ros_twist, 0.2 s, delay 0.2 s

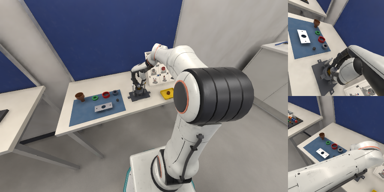R 599 29 122, 0 0 -100, 75 67 0, 19, tips 21 44 176, 35 84 178, 9 85 178, -14 61 80, -31 59 72. Camera 20 136 592, 68 -17 -72, -25 -97 0

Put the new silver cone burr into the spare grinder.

twist: {linear: {x: -0.002, y: 0.000, z: -0.025}, angular: {x: 0.00, y: 0.00, z: 0.00}}
gripper: {position: 0.005}
thumb: {thumb_x: 0.000, thumb_y: 0.000, thumb_z: 0.000}
index: {index_x: 0.000, index_y: 0.000, index_z: 0.000}
middle: {middle_x: 0.000, middle_y: 0.000, middle_z: 0.000}
ring: {ring_x: 0.000, ring_y: 0.000, ring_z: 0.000}
little: {little_x: 0.000, little_y: 0.000, little_z: 0.000}
